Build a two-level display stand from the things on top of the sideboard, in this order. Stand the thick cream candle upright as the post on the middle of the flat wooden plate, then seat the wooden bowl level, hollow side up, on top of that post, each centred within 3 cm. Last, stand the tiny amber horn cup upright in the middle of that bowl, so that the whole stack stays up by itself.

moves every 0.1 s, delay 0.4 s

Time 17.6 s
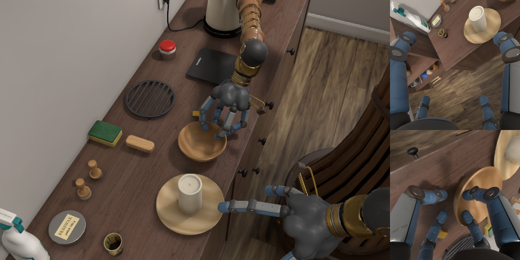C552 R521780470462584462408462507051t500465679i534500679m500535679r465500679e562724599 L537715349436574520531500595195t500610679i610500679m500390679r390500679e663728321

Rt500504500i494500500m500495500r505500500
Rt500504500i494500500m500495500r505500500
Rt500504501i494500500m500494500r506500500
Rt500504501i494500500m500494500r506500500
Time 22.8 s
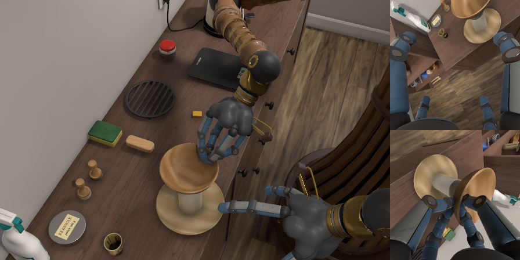C552 R512742417451576457413453516002t500488678i514501678m503510678r487499677e530709548 L538715349436574520531500595195t500610679i610500679m500390679r390500679e663728321

Rt501522485m498461466
Rt501522485
R501505501t501521486
R501510501t502521486
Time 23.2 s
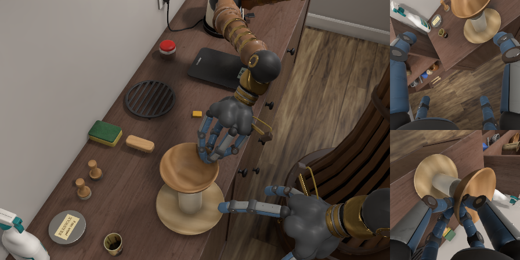C552 R512742418451576457413453516002t500488678i514501678m503510678r487499677e530709549 L537715349436574520531500595195t500610679i610500679m500390679r390500679e663728321

R501512501t502521486
R501510501t502521486m498460466r528508481
R501508502499500500500t502521486e502503502
R501505502t502521486e501501502
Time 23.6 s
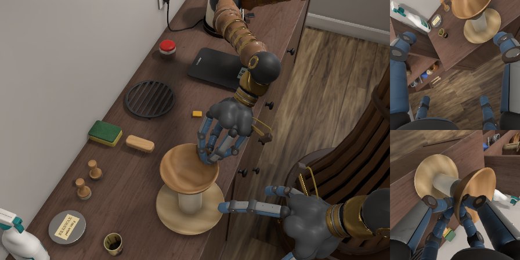C552 R512744418451576457413453516002t500488678i514501678m503510678r487499677e530710549 L538715349436574520531500595195t500610679i610500679m500390679r390500679e663728321

R501502502t502521486m498460465r528509481e501502501
Rt502521486i465493474
Rt502521486
Rt502521486
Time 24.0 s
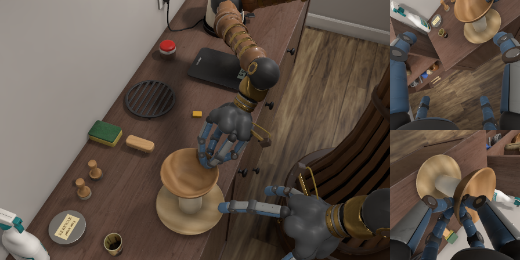C552 R512748418451576457413453517002t500488678i514501678m503510678r487499677e531713549 L537715349436574520531500595195t500610679i610500679m500390679r390500679e663728321

R501499501500500500500t501516489i472496481m498468475r521507486
Rt500506497i490498495m499488493r508503496
Rt500499500i501500500m500501500r499500500
Rt500499500r499500500
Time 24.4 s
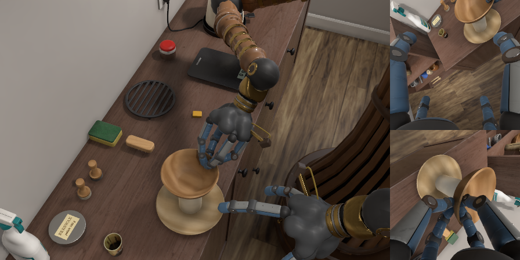C552 R512749418451576457413453517002t500488678i514501678m503510678r487499677e532713550 L537715349436574520531500595195t500610679i610500679m500390679r390500679e663728321

Rt500498499i501499499m500501499r498500499
Rt500498499i501499499m500501499
Rt500495500i504499499m499506499r494501500
Rt500487500i510499500m497515499r486502501
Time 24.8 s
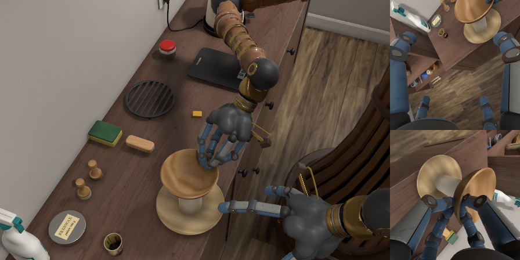C552 R513748418451576457413454516006t500486679i516502679m503512679r486498678e532713550 L538715349436574520531500595195t500610679i610500679m500390679r390500679e663728321

Rt500484501i516499501m497521500r482502502
Rt500485501i516499501m498518501r484501502
Ri510499500m499510501r491500501
hold
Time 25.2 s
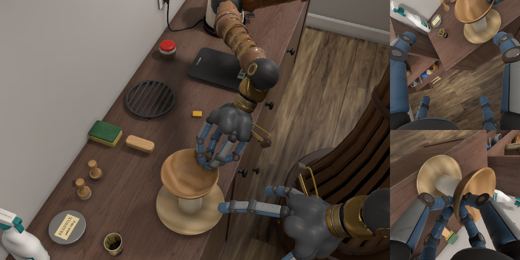C552 R513748418451576457413454516014t500482678i519501678m503516678r482499677e532713550 L537715349436574520531500595195t500610679i610500679m500390679r390500679e663728321

R501499502i501500500
R503495504
R507489506
R511483510
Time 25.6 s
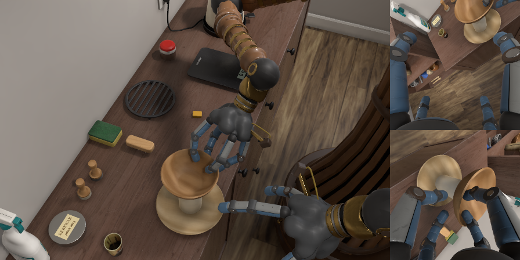C552 R513748418451576457413454516050t500465679i535500679m500535679r465500679e532713550 L538715349436574520531500595195t500610679i610500679m500390679r390500679e663728321

R514480513
R514479513e497488506
R513481512e497488505
R510484510
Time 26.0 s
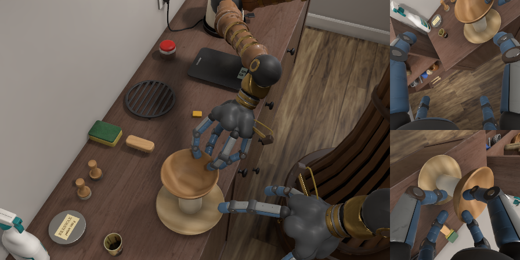C552 R514746419451576457413453517052t500464679i536500679m500535679r464500679e532712550 L537715349436574520531500595195t500610679i610500679m500390679r390500679e663728321

R506489507
R503495504
hold
hold
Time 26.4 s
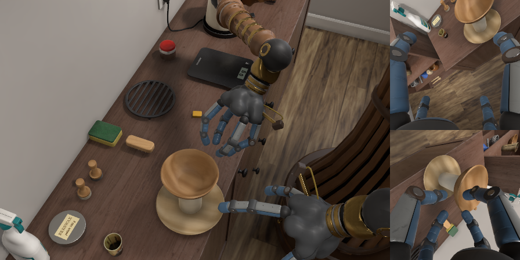C552 R520737424451576456413453517052t500464679i536500679m500535679r464500679e531708553 L538715349436574520531500595195t500610679i610500679m500390679r390500679e663728321

R503498507501497499500 L493498504498500499500t500497500i497500500m500503500r503500500
R505497514501494499500 L485497507497501499500t500492500i491500500m500509500r509500500
R506495522501490499500 L475497510495502498500t500488500i488500500m500512500r512500500
R507494529502487498500e510492538 L467498512494502497500t500490500i489500500m500511500r511500500
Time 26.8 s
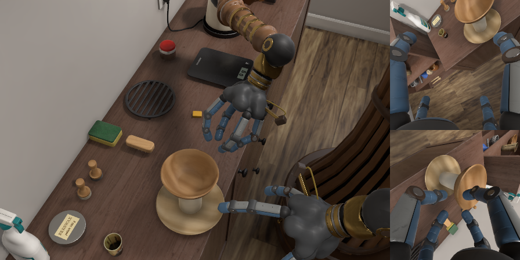C552 R521735425451576457413454516052t500464679i536500679m500535679r464500679e531707554 L537715349436574520531500595195t500610679i610500679m500390679r390500679e663728321

R508492534503484498500 L459499515493502496500t500493500i489500500m500511500r511500500
R509493537504482497500 L455500515492502496500t500495500i489500500m500511500r511500500e455470503
R511494537504482497500 L453503516491503496500t500495500i489500500m500511500r511500500e454471507
R510494536503483497500 L452507515491503497500t500493500i489500500m500511500r511500500e454475512
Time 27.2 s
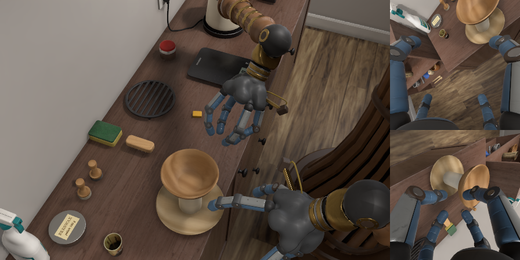C552 R523734430456577454411454508052t500464679i536500679m500536679r464500679e532707561 L531715350438576518532503595182t500601679i601500679m500399679r399500679e656724321

R510495533503484497500 L453513514492502497500t500492500i489500500m500511500r511500500e456483517
R510497528503486497500 L455516512493502498500t500492500i489500500m500511500r511500500e459485519
R507498520502490498500 L457519512494502498500t500491500i488500500m500512500r512500500e463488520
R504498513502494499500 L458520512494501498500t500491500i488500500m500512500r512500500e463490523
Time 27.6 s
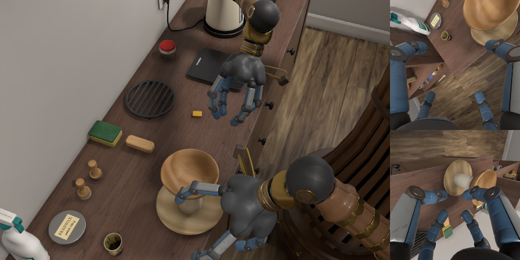C552 R528732447472581448412457480052t500464679i536500679m500536679r464500679e539702581 L509716357445583511537513592156t500591679i585500679m500415679r415500679e637711322

R503499506501497499500 L459525513494501499500t500491500i488500500m500512500r512500500e463494526
L460527512495501499500t500491500i488500500m500512500r512500500e467496527
L462528512495501499500t500490500i488500500m500512500r512500500e468497529
L463527512495501499500t500488500i488500500m500512500r512500500e468496531
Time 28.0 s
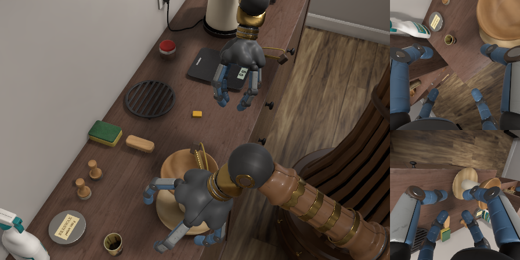C552 R531731458484583447416461464052t500464679i536500679m500536679r464500679e547700595 L489724362450586505541519589131t500580679i571500679m500429679r429500679e619703329

L463528512495501499500t500488500i489500500m500511500r511500500
L462529511495502499500t500488500i494500500m500506500r506500500
L464532509495502499500t500487500i496500500m500504500r504500500
L469534506495501499500t500497499i495500499m500505499r505500499
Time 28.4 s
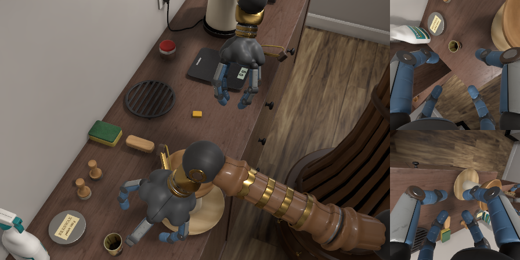C552 R531731459485584447416461462052t500464679i536500679m500536679r464500679e548700596 L471736368453588500544524586104t500567679i556500679m500444679r444500679e604700341

L478533503496501500500t500491497i483500495m500517495r517500495
L486529501497501500500t500499500i499500500m500501500r501500500
L493523499t500492499i493500498m500507498r507500498
L496516500498500501500t500499501i508500502m500492502r492500502
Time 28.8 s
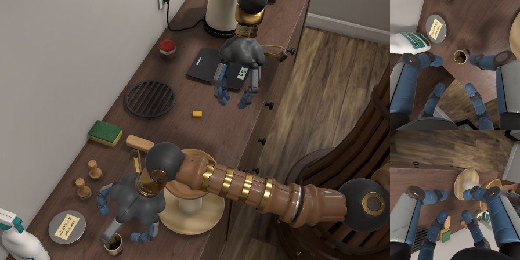C552 R531731459485584447416462462052t500464679i536500679m500536679r464500679e548700596 L456748372456590496547527584081t500553679i548500679m500452679r452500679e590698357

hold
Lr493500502
L502499499
L502500499
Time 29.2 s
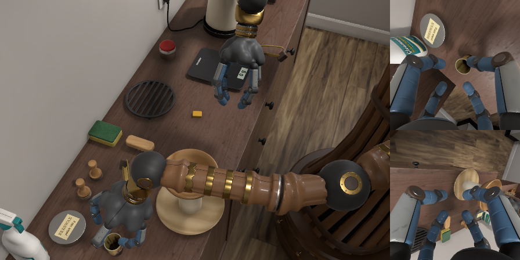C552 R531731459485584447416462462052t500464679i536500679m500536679r464500679e548700596 L448760373457590493549530582068t500547678i540500677m500460677r460500677e583699369

hold
hold
R502499499 L503498499
R502499498
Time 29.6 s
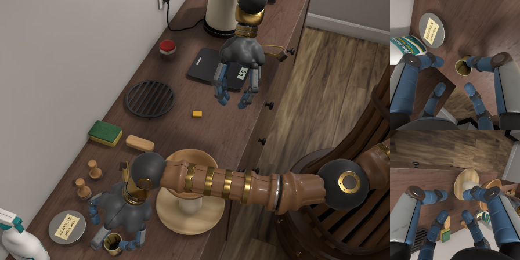C552 R532731459485584447416461462052t500464679i536500679m500536679r464500679e548700596 L447762373457590491549531581072t500546678i546500679m500454679r454500679e583700370

hold
hold
hold
L502505500e496497506
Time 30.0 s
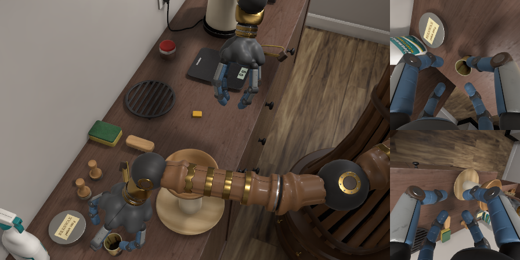C552 R531731459485584447416462462052t500464679i536500679m500536679r464500679e548700596 L448762372457590491549531582072t500546678i546500679m500454679r454500679e583700370

L502512499
L502518499
L502523500501500500500
L502524500
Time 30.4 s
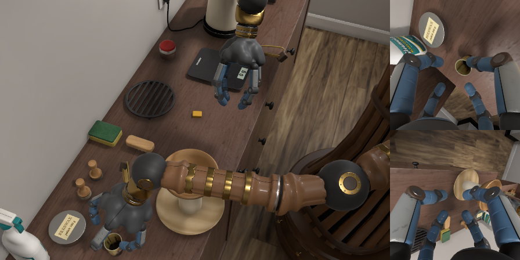C552 R532731459485584447416462462052t500464679i536500679m500536679r464500679e548700596 L448762372457590491549531582072t500546678i546500679m500454679r454500679e583700370

L503522499
R502499499 L503516499500499500500
L503510499
L503505500500500500500
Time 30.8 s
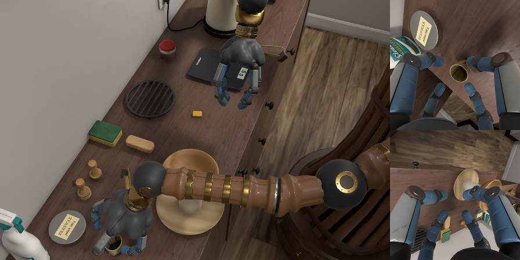C552 R532731459485584447416461462052t500464679i536500679m500536679r464500679e548700596 L447772372457590492549531582073t500546679i546500679m500454679r454500679e583702372

hold
hold
hold
hold
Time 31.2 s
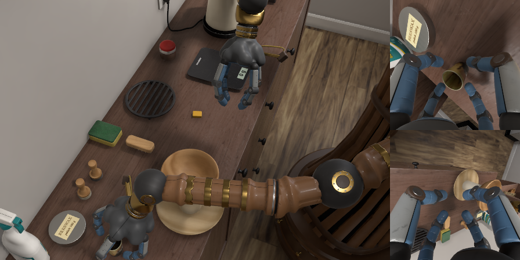C552 R532731458485584447416461462052t500464679i536500679m500536679r464500679e548700595 L448779372457590492548530582073t500546678i546500679m500454679r454500679e583706374

hold
L502498500
hold
L503498500
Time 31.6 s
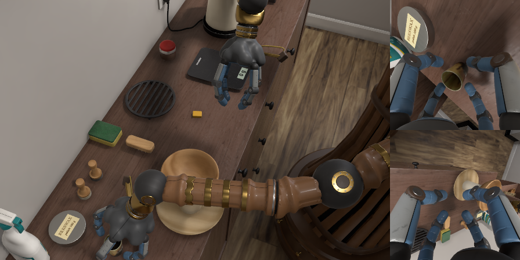C552 R532731458485584447416461462052t500464679i536500679m500536679r464500679e548700595 L448779372457590492548530582073t500546679i546500679m500454679r454500679e583706374

hold
hold
Lt500498500i498500500m500502500r503500500
Lt500496500i496500500m500504500r505500500
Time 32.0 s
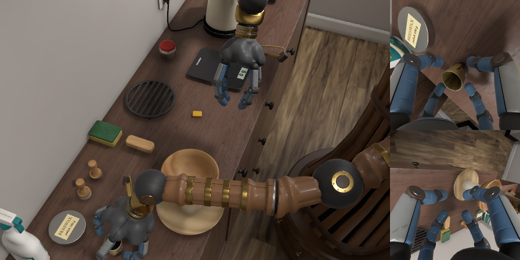C552 R532731459485584447416461462052t500464679i536500679m500536679r464500679e548700595 L448779372457590492548530582073t500546679i546500679m500454679r454500679e583706374

Lt500496500i496500500m500504500r505500500
Lt500496500i496500500m500504500r505500500
Lt500496500i496500500m500504500r505500500
Lt500496500i496500500m500504500r505500500
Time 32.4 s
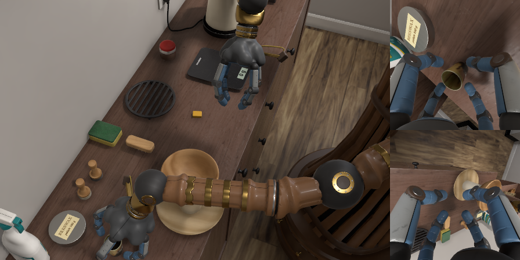C552 R532731458485584447416461462052t500464679i536500679m500536679r464500679e548700595 L448778372457590492548530582071t500545678i545500679m500455679r455500679e583706374

Lt500496500i496500500m500504500r505500500
Lt500496500i496500500m500504500r505500499
Lt500496500i496500500m500504500r506500499
Lt500496500i496500500m500504500r505500500
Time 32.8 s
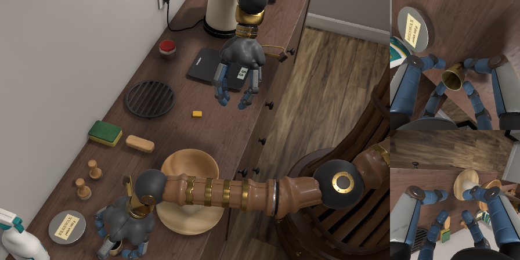C552 R532731458485584447416461462052t500464679i536500679m500536679r464500679e548700595 L448778372457590492548530582060t500540678i540500679m500460679r461500679e583706374

Lt500496500i496500500m500504500r504500500
Lt500496500i500500501m500505500r499500500
L502499500t500499500m500499500
Lt500498499i494500498m500505498r506500498
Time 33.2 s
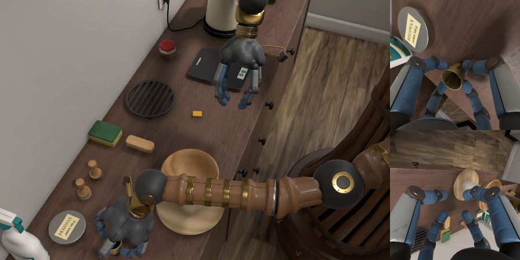C552 R532731458485584447416461462052t500464679i536500679m500536679r464500679e548700595 L448778372457590492548530582051t500535678i536500679m500464679r467500678e583706374

Lt500495498i490500496m500510496r510500497
Lt500493496i487500494m500513494r513500495
hold
Li489499496m500510496
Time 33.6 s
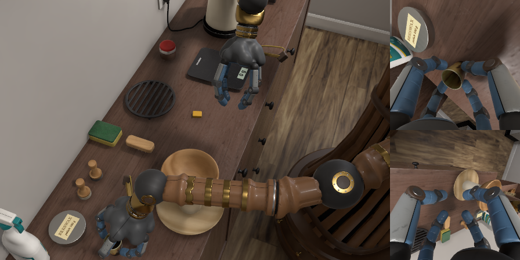C552 R532731458485584447416461462052t500464679i536500679m500536679r464500679e548700595 L448778372457590492548530582047t500532679i535500680m500465679r468500679e583706374

Li490499496
hold
hold
hold
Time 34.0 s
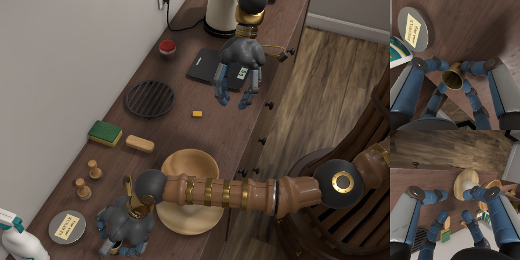C552 R532731458485584447416461462052t500464679i536500679m500536679r464500679e548700595 L448778372457590492548530582043t500531678i532501678m500468678r470500678e583706374

hold
hold
hold
hold
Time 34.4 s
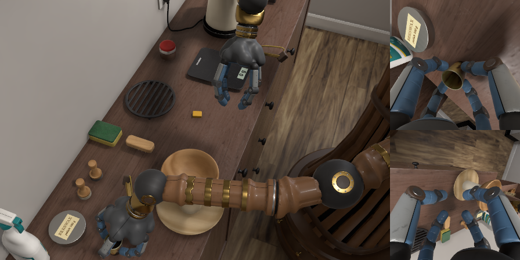C552 R532731458485584447416461462052t500464679i536500679m500536679r464500679e548700595 L448778372457590492548530582044t500531678i532500678m500468678r470500678e583706374

L502490500
L503480500
L505471501
L507468503e501488491
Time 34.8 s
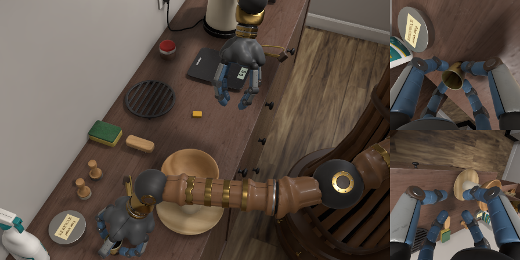C552 R532731458485584447416461462052t500464679i536500679m500536679r464500679e548700595 L448778372457590492548530582044t500531678i533500678m500468678r470500678e583706374

L508473504i491500497r512500495e501489492
L507482504
L505491502
hold
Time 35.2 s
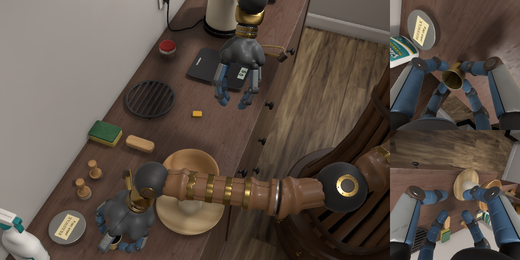C552 R532731458485584447416462462052t500464679i536500679m500536679r464500679e548700595 L449770373457590492548531582044t500531678i532500678m500468678r470500678e584704371

hold
hold
L505492502
L508484505500501499500
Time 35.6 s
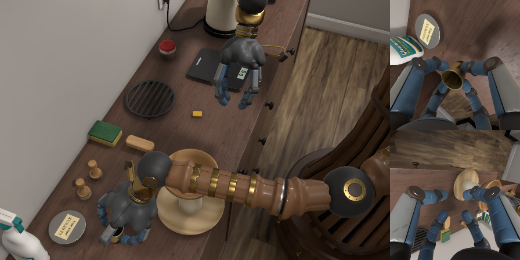C552 R532731459485584447416461462052t500464679i536500679m500536679r464500679e548700595 L451763374457590492548531582044t500531678i533501678m500468678r470500678e585701367

L512475507
L516468508500501498500
L519461511500502498500e502484489
L520456515501502497500
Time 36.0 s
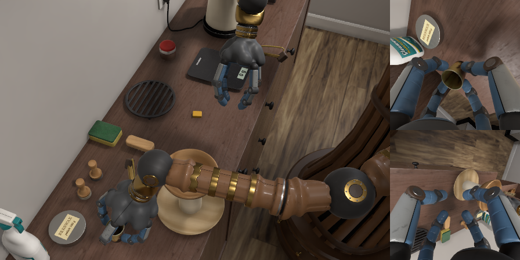C552 R532731458485584447416462462052t500464679i536500679m500536679r464500679e548700595 L452761375457590492549531582044t500531678i533501678m500468678r470500678e586701366

L522456515501502497500
L524458516501502496500
L529463517500503496500
L532468521500503496500e502487493
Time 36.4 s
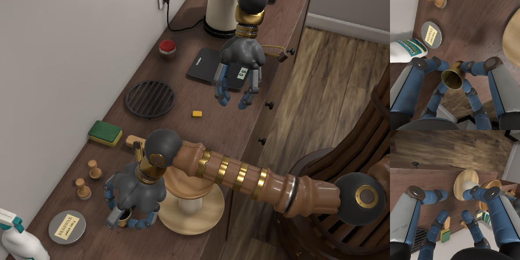C552 R532731458485584447416462462052t500464679i536500679m500536679r464500679e548700596 L458747379459591492551530581044t500531678i533501678m500468678r470500678e588697360

L537476523501503495500r513500494e504491492
L540482524501503495500e505496492
L541490526501503495500e505503494
L541497526500503495500e505506495
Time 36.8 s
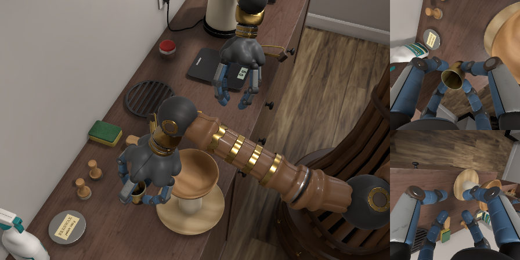C552 R532731459485584447416462462052t500464679i536500679m500536679r464500679e548700596 L469730387463593494555527579044t500531678i533501678m500468678r470500678e590692355

L537502524500502495500e504507497
L531504520501502496500e503507498
L522504514501502497500
L515503509
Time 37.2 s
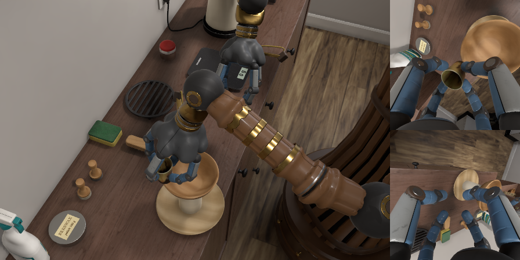C552 R532731458485584447416461462052t500464679i536500679m500536679r464500679e548700595 L486724398468595496560524576043t500531678i533501679m500468678r470500678e593690350

L509501504
hold
L501499500500500499500
L501499500
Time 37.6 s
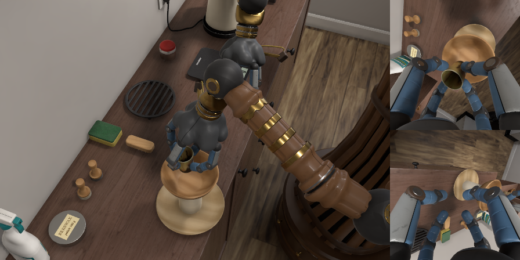C552 R532731458485584447416461462052t500464679i536500679m500536679r464500679e548700595 L498725406471596497563522575043t500531678i533501679m500468678r470500678e596693348

L502500500
L502507500
L502516499
L501526499
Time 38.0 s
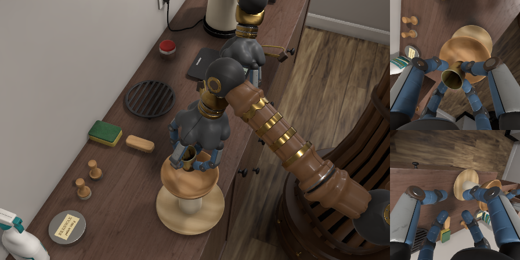C552 R532731458485584447416462462052t500464679i536500679m500536679r464500679e548700595 L499726407472596497563521575043t500531678i533501679m500468678r470500678e596694348

L501530499e504517501
L501527499500500499500e503513501
L502521500e502509501
L502514500e502508501
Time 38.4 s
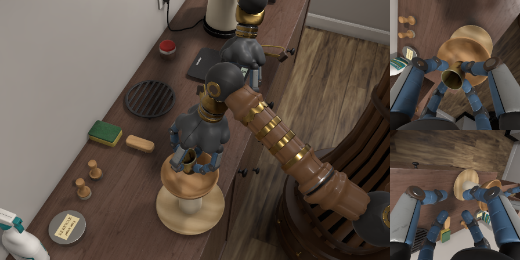C552 R532731459485584447416461462052t500464679i536500679m500536679r464500679e548700595 L499731407472596497563521575043t500531678i533501679m500468678r470500678e596696348

L502509499
L501504499
hold
hold
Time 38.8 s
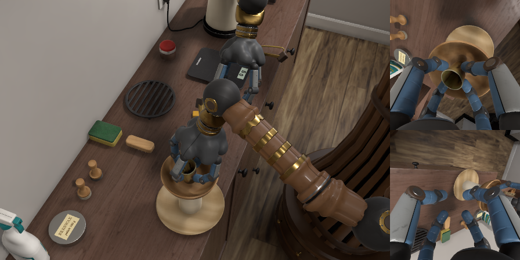C552 R532731458485584447416462462052t500464679i536500679m500536679r464500679e548700595 L499742407474596497564520575043t500531678i533501679m500468678r470500678e598702348

hold
hold
hold
hold
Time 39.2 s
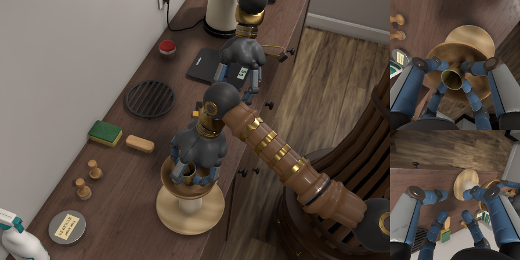C552 R532731458485584447416461462052t500464679i536500679m500536679r464500679e548700595 L499744407474596497563520575043t500531678i533501679m500468678r470500678e598703349

hold
Lt500497499i496499498m500505498r507500497
Lt500501500i499500500m500501500r501500500
Li501500500m500499500r499500500
